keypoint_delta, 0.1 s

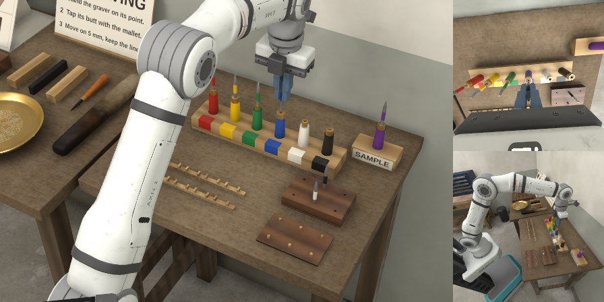R 110 890 1142, 0 100 0, 87 0 -50, 6. Base. Camera 1039, 0 68 74, 100 1 0

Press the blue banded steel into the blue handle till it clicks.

R500505500505500497495500503 B500500500
